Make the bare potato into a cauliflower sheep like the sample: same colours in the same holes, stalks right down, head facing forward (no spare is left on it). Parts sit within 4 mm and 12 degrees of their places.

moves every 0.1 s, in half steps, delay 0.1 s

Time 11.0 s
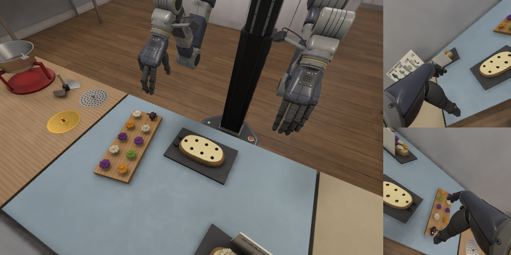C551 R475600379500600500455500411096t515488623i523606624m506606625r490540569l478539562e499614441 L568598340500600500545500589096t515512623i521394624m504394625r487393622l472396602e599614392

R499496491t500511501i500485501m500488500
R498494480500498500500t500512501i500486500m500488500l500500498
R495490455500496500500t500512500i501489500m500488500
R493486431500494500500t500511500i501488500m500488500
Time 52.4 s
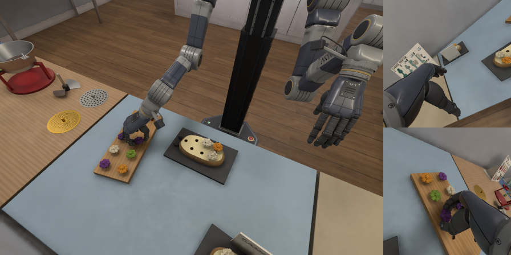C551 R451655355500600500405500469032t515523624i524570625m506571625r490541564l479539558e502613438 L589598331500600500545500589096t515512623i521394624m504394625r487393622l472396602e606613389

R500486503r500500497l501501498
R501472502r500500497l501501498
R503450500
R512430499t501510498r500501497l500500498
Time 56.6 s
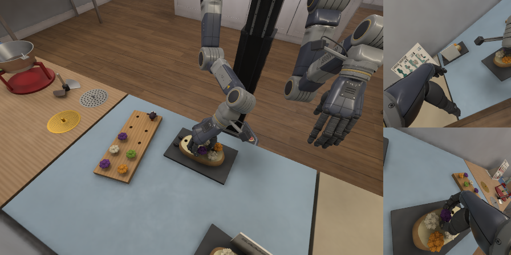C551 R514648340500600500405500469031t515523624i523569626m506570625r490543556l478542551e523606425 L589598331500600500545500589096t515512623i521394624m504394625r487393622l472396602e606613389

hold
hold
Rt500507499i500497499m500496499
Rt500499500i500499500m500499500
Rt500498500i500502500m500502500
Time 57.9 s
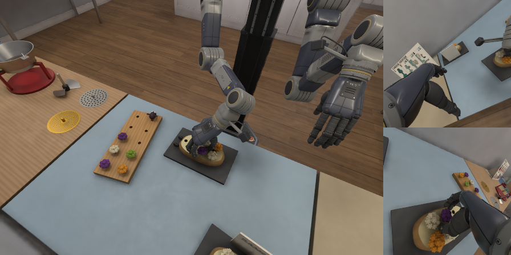C551 R514649340500600500405500469046t515516624i524577626m506577625r490540561l478540555e523606425 L589598331500600500545500589096t515512623i521394624m504394625r487393622l472396602e606613389

R497482502r500500502l500500502
R494466502r500500502l500500502
R488448504r500500502
R464446511r500500502
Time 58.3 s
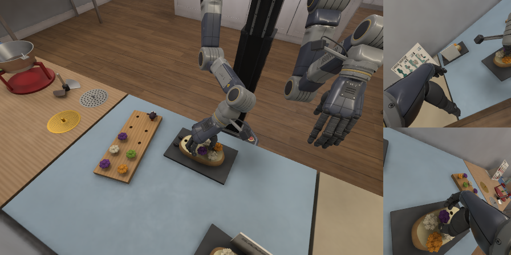C551 R513645339500600500405500469046t515516624i524577626m507578625r490540564l479539559e522606425 L589598330500600500545500589096t515512623i521394624m504394625r487393622l472396602e606613389

R430462522
R405480528
R393492529e453514523
R390500528
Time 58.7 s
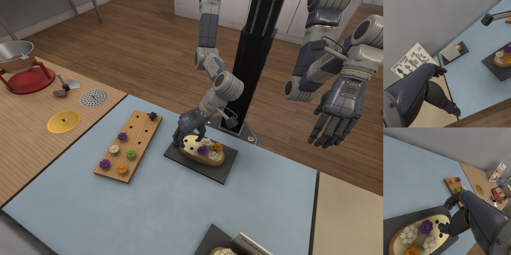C551 R500637343501600500405500469046t515516624i524577626m507578625r490540566l479539560e517608427 L589598331500600500545500589096t515512623i521394624m504394625r487393622l472396602e606613389

R390502528
R391502530
R391502530
R394502530
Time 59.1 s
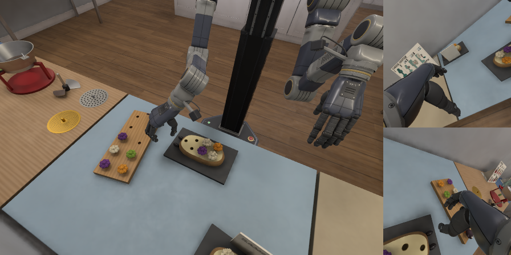C551 R476637349501600500405501469046t515516624i524577626m507578625r490540566l479539560e508610432 L589598331500600500545500589096t515512623i521394624m504394625r487393622l472396602e606613389

R396502529
R399504530
R400508528
R411512526
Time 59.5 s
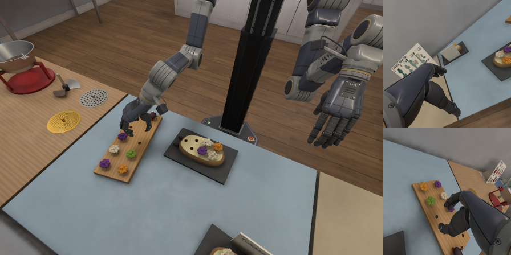C551 R452638355501600500405501469046t515516624i524577626m507578625r490540566l479539560e501610435 L589598331500600500545500589096t515512623i521394624m504394625r487393622l472396602e606613389

R427518522
R447522515
R468522510
R483518507
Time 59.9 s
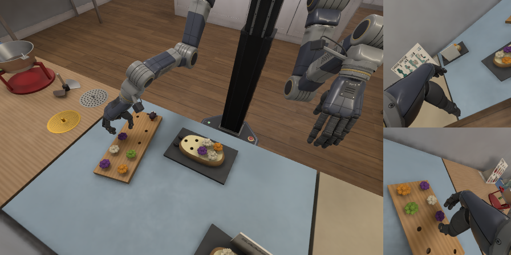C551 R436642359501600500405501469046t515516624i524577626m507578625r490540566l479539560e495609436 L589598331500600500545500589096t515512623i521394624m504394625r487393622l472396602e606613389

R495514503
R500508503
hold
hold
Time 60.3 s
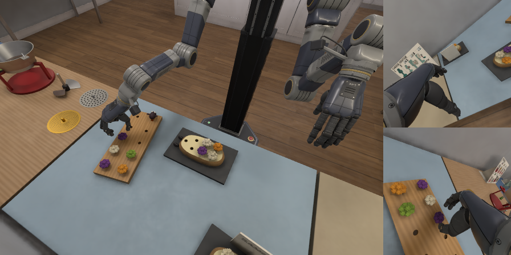C551 R433645360501600500405500469046t515516624i524577626m507578625r490540566l479539560e495609437 L589598331500600500545500589096t515512623i521394624m504394625r487393622l472396602e606613389

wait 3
R503498500
hold
R503498500
hold
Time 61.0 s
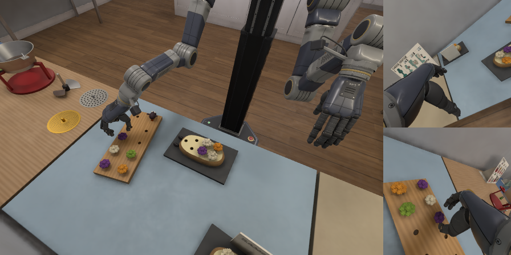C551 R434646360500600500405500469046t515516624i524577626m507578625r490540566l479539560e495610437 L589598331500600500545500589096t515512623i521394624m504394625r487393622l472396602e606613389

hold
R501506502
R501514504
R501524504
R501530502
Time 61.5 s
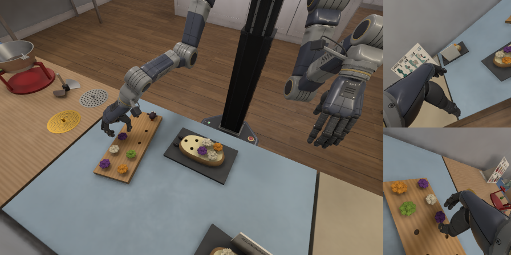C551 R434647360501600500405500469046t515516624i524577626m507578625r490540566l479539560e495610437 L589598331500600500545500589096t515512623i521394624m504394625r487393622l472396602e606613389

R501530502
R501524502
R501514502
R501506502
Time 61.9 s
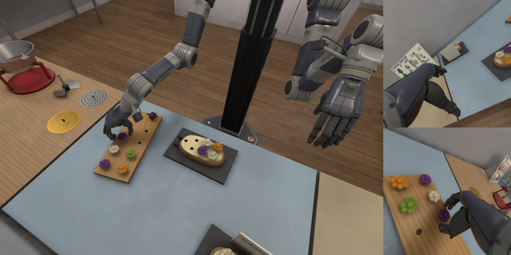C551 R434654360501600500405501469046t515516624i524577626m507578625r490540566l479539560e496610438 L589598331500600500545500589096t515512623i521394624m504394625r487393622l472396602e606613389

hold
hold
hold
Rt500505500i500495500m500495500
hold
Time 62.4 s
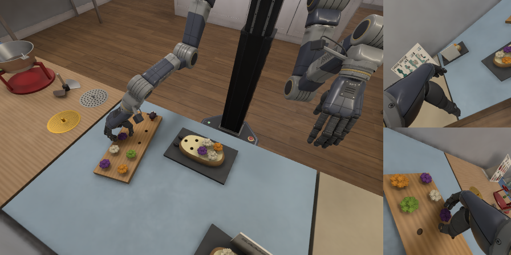C551 R434655360500600500405500469045t515517624i524577626m507577625r490540566l479539560e496611438 L589598331500600500545500589096t515512623i521394624m504394625r487393622l472396602e606613389

Rt500505500i500494500m500495500
Rt500504500i500494500m500495500
Rt500504500i500494500m500495500
Rt499500500i500498500m500499500
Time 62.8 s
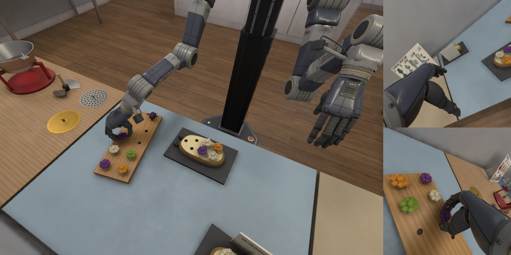C551 R434655360500600500405500469034t515521625i524570626m507571626r490540566l479539560e496611438 L589598331500600500545500589096t515512623i521394624m504394625r487393622l472396602e606613389

Rt500506499i500497499m500498499l500500499
Rt501512497i499495498m499496498r500500497l500500497
Rt502516496i499493498m499494498
Rr500500497l501500497
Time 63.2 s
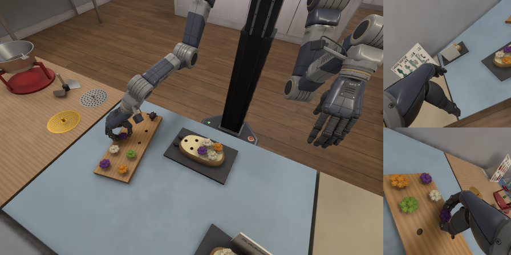C551 R434655360500600500405500469032t515523624i524570625m506570625r490540564l479539558e496611438 L589598331500600500545500589096t515512623i521394624m504394625r487393622l472396602e606613389

R501492502i499491498m500493498r500500497l501501498
R501482502l501501498
R501462502r500500497l500500498
R503438500
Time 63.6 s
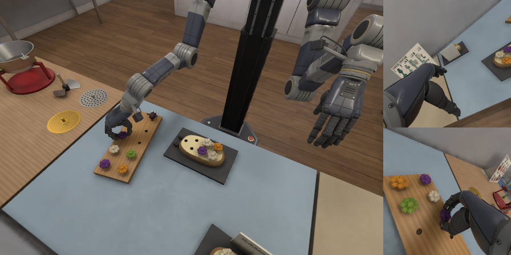C551 R434652360500600500405500469031t515523624i524569625m506570625r491540561l479540555e496610438 L589598331500600500545500589096t515512623i521394624m504394625r487393622l472396602e606613389

R523426501t501514497r500501497l500500498
R552426500
R579444498
R597466493r499501499l500501499
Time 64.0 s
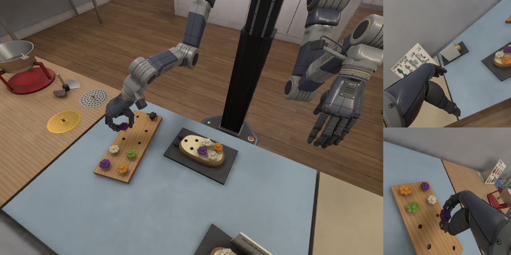C551 R441637359500600499405500469031t515523624i524569625m506570625r491541558l479540553e497610437 L589598331501600500545500589096t515512623i521394624m504394625r487393622l472396602e606613389

R605484493
R606496494
R607500496r500501499l500501499
R607500496
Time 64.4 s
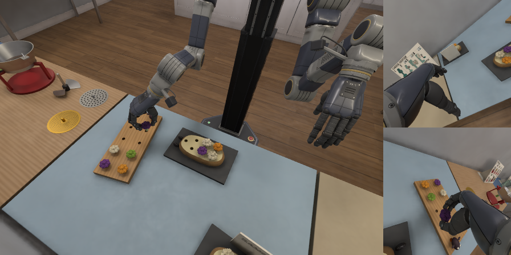C551 R464634357500600499405500469031t515523624i524569625m506570625r490542557l479541552e504613437 L589598331500600500545500589096t515512623i521394624m504394625r487393622l472396602e606613389

R607500496
R608502497
R605502497
R604502495
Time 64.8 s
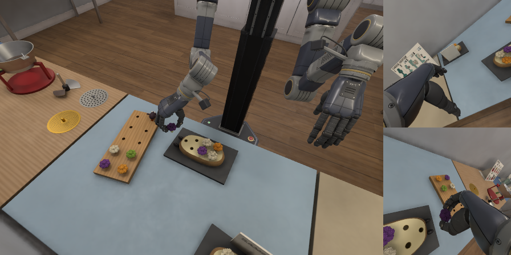C551 R488634356500600499405500469031t515523624i524569625m506570625r490542556l478542551e512614438 L589598331500600500545500589096t515512623i521394624m504394625r487393622l472396602e606613389

R594508495
R577518495
R551526496
R528530498
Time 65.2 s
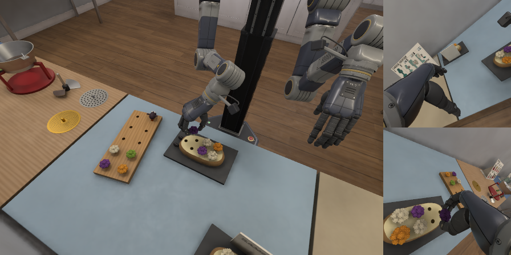C551 R507637355500600500405500469031t515523624i524569625m506569625r490542556l478542551e518614436 L589598331500600500545500589096t515512623i521394624m504394625r487393622l472396602e606613389

R513526501
R503516505
R500506503
hold
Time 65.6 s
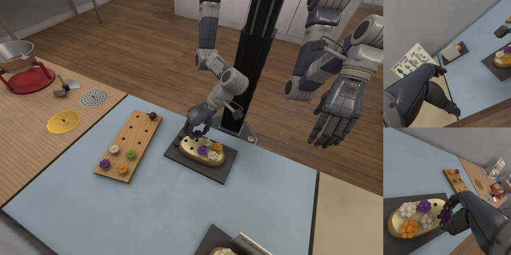C551 R510642355500600500405500469031t515523624i524569625m506569625r490542556l478542551e519614437 L589598331500600500545500589096t515512623i521394624m504394625r487393622l472396602e606613389

hold
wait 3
R498498504
hold
R498500504
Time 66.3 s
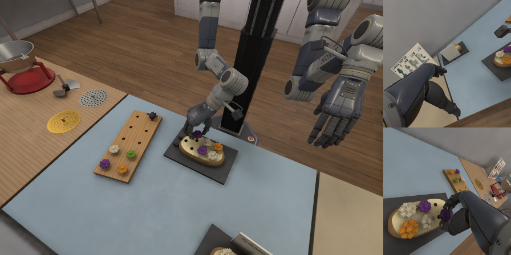C551 R509642355500600500405500469031t515523624i524569625m506569625r490542556l478542551e519614437 L589598331500600500545500589096t515512623i521394624m504394625r487393622l472396602e606613389

hold
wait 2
R498502501
R498506501
R498508501
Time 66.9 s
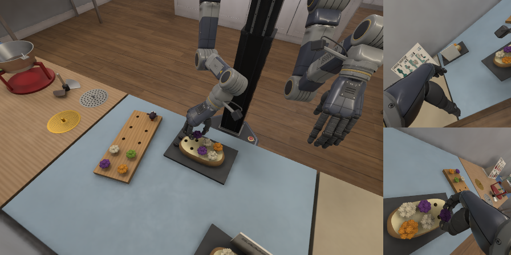C551 R509643354500600500405500469031t515523624i524569625m506569625r490542556l478542551e519614437 L589598331500600500545500589096t515512623i521394624m504394625r487393622l472396602e606613389

R498508501
R500508503
R500508503
R501508502
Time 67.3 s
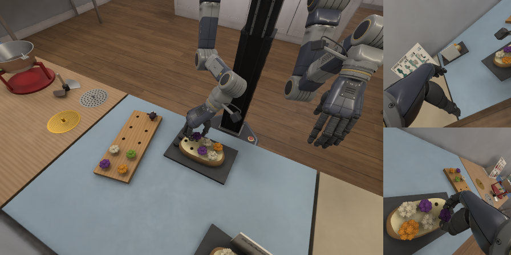C551 R509645354500600500405500469031t515523624i524569625m506569625r490542556l478542551e519614437 L589598331500600500545500589096t515512623i521394624m504394625r487393622l472396602e606613389

R501508502
R500508503
R498508501
R498508501
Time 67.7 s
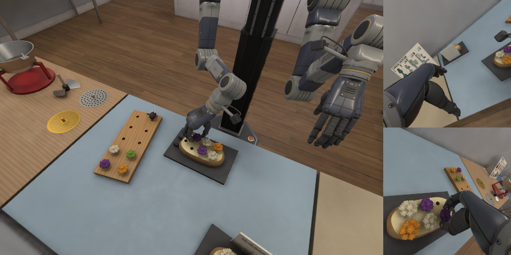C551 R509647354500600500405500469031t515523624i524569625m506569625r490542556l478542551e519615438 L589598331500600500545500589096t515512623i521394624m504394625r487393622l472396602e606613389

R500508503
hold
hold
Rt501511498i499494499m500495499
Rt500504500i500498500m500498500
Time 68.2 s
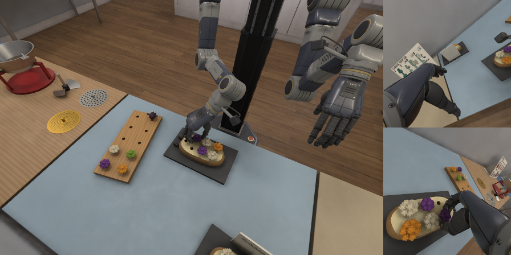C551 R509648354500600500405500469031t515523624i524569625m506570625r490542556l478542551e519615438 L589598331500600500545500589096t515512623i521394624m504394625r487393622l472396602e606613389

Rt500499500i500501500m500501500
Rt500498500i500502500m500502500
Rt500497500i500503500m500503500
Rt500496500i500504500m500504500
R498500501t500496500i500505500m500505500r500500503l501498502
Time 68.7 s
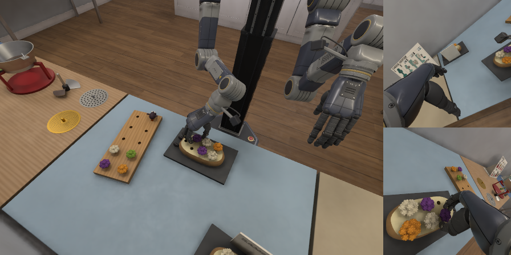C551 R509648354500600500405500469038t515520624i524572626m506573625r490542556l478542551e519615438 L589598331500600500545500589096t515512623i521394624m504394625r487393622l472396602e606613389

Rr500499504l501497503
Rr500498507l500498505
Rm500501500
R500496503r500499504l500500503
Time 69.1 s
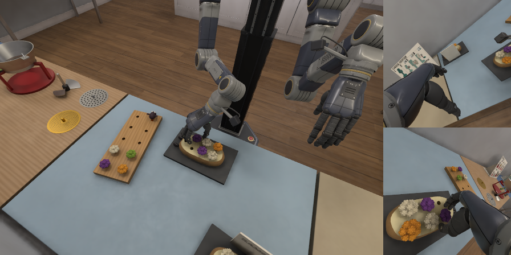C551 R509649354500600500405500469045t515517624i524577626m506577625r490540562l479539556e519615438 L589598331500600500545500589096t515512623i521394624m504394625r487393622l472396602e606613389

R501488504r500500502
R501474504r500500502l500500502
R492454503e490492485
R478442501500498500500l500500502
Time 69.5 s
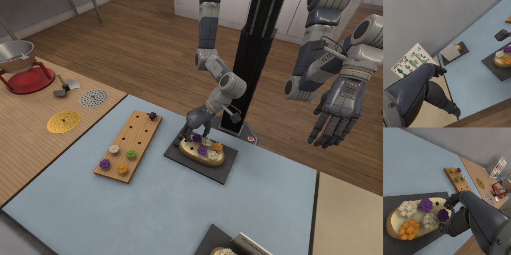C551 R509645354500600500405500469045t515516624i524577626m506577625r490540565l478539558e519615438 L589598331500600500545500589096t515512623i521394624m504394625r487393622l472396602e606613389

R445452495500496500500
R413470488500494500500
R395486486500492500500
R390496486500492500500
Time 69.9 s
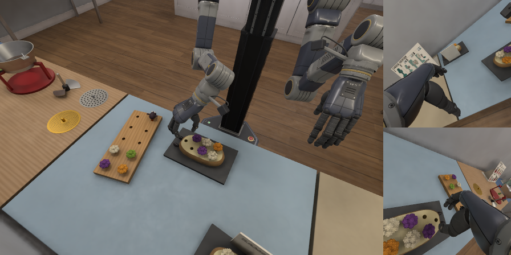C551 R495636352500600500406500466045t515516624i524577626m506577625r490540566l478539560e514613435 L589598331500600500545500589096t515512623i521394624m504394625r487393622l472396602e606613389

R390500489498492501500
R391502491498492501500
R393502490498492501500
R396504487498492501500
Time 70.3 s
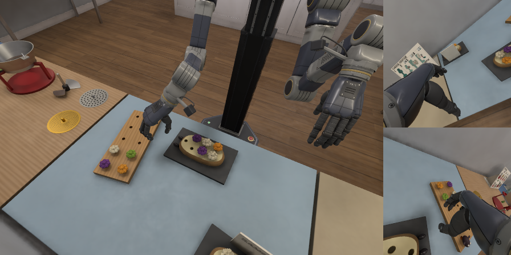C551 R470636349500600500408500460045t515516624i524577626m506577625r490540566l478539560e506611434 L589598331500600500545500589096t515512623i521394624m504394625r487393622l472396602e606613389

R394504489498492501500
R395504490500492500500
R399506492500492500500
R405510493498494501500
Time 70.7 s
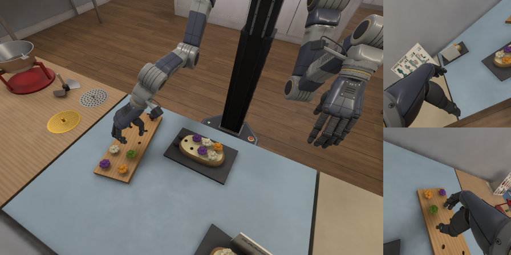C551 R447637346501600501411501454045t515516624i524577626m506577625r490540566l478539560e498607431 L589598331500600500545500589096t515512623i521394624m504394625r487393622l472396602e606613389

R421518495498494501500
R439524494498494501500
R462526495
R479524498
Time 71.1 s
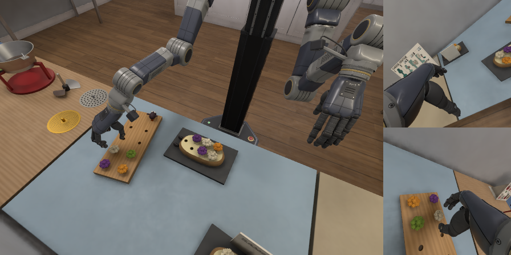C551 R431642345501600500413501451045t515516624i524577626m506577625r490540566l478539560e490601428 L589598331500600500545500589096t515512623i521394624m504394625r487393622l472396602e606613389

R493518500
R498510501
R501504502
hold
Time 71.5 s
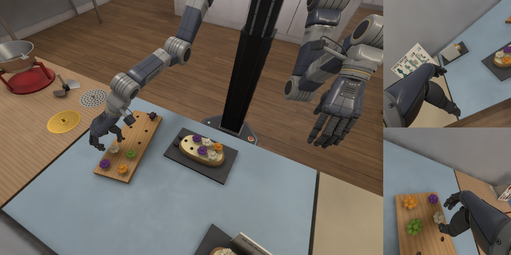C551 R429646344500600500413500451045t515516624i524577626m506577625r490540566l478539560e489599428 L589598331500600500545500589096t515512623i521394624m504394625r487393622l472396602e606613389

hold
hold
hold
R504500502
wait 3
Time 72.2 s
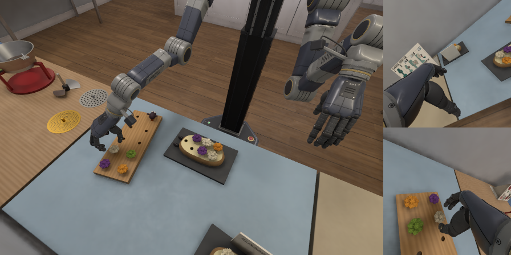C551 R429646344500600500413500451045t515516624i524577626m506577625r490540566l478539560e489600428 L589598331500600500545500589096t515512623i521394624m504394625r487393622l472396602e606613389

R501504502
R501512502
R501522502
R501528502
R501526502
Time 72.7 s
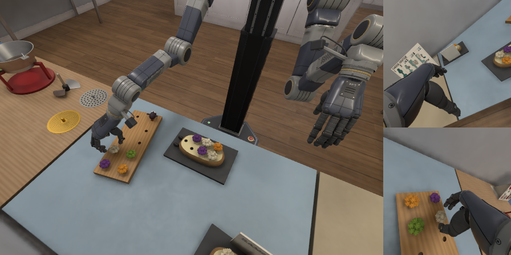C551 R429649344500600500413500451045t515516624i524577626m506577625r490540566l478539560e489600428 L589598331500600500545500589096t515512623i521394624m504394625r487393622l472396602e606613389

R501522502
R501514502
R501508502
hold
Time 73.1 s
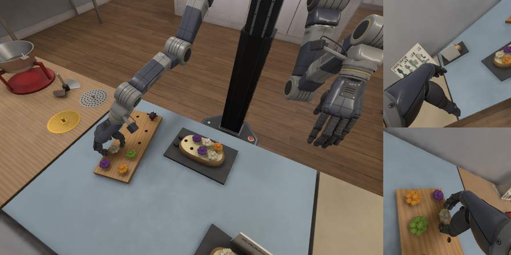C551 R429654344500600500413500451045t515516624i524577626m506577625r490540566l478539560e489599428 L589598331500600500545500589096t515512623i521394624m504394625r487393622l472396602e606613389

hold
hold
Rt500505500i500494500m500495500
hold
Rt500505500i500494500m500495500
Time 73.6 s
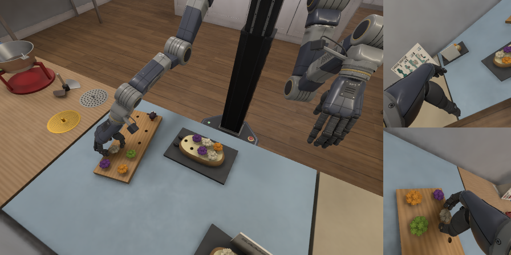C551 R429655344500600500413500451040t515519624i524573626m506575625r490540566l478539560e489599427 L589598331500600500545500589096t515512623i521394624m504394625r487393622l472396602e606613389

Rt500504500i500494500m500495500
Rt500504500i500494500m500495500
Rt500501500i499498500m500499500
Rt501507499i499498499m500498499r500500499l501500499
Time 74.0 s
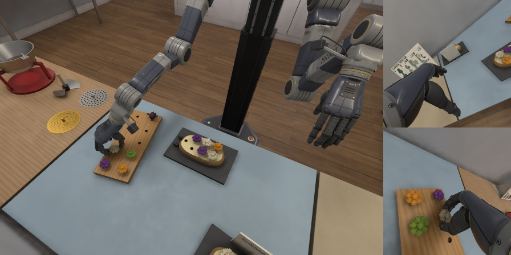C551 R429655344500600500413500451033t515521625i524568626m506570626r490540566l478539560e489599427 L589598331500600500545500589096t515512623i521394624m504394625r487393622l472396602e606613389

Rt501513497i499495498m500496498r500500497l501500497
Rt501515497i499493498m500494498
Rm500494498r500500497l501500497
R501492502t501514497i499491498m500492498r500500497l501500497
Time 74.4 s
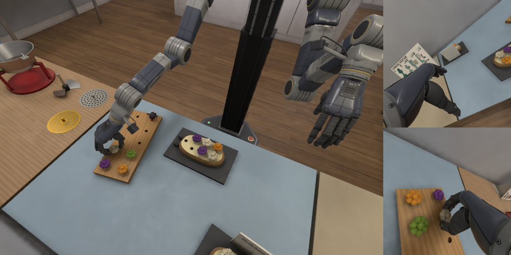C551 R429655344500600500413500451031t515523624i524569625m506570625r490540563l479539557e489599427 L589598331500600500545500589096t515512623i521394624m504394625r487393622l472396602e606613389

R502482503r500500497
R504462502r500500497l500500498
R504440502
R523426501500504500500m500493498r500501497l500501498
